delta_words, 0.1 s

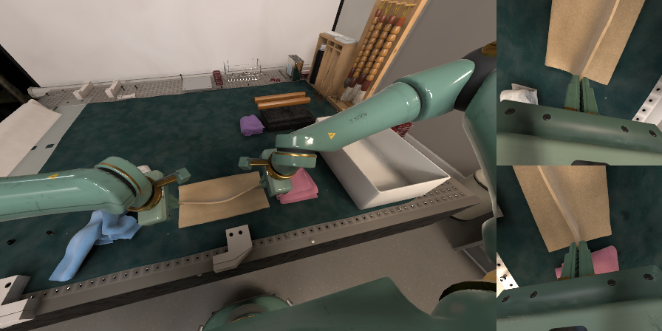R 48 421 284, -20 94 27, -22 -31 92, 3. L -206 420 216, 4 94 33, 26 31 -91, 2. Base. Camera 1289, 0 76 65, 100 0 0

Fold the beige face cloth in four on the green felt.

R right 4 down 18 near 15 tipaway 3 cw 1 close 2 L right 3 down 17 near 14 tipaway 3 tipleft 1 close 2 B500500500
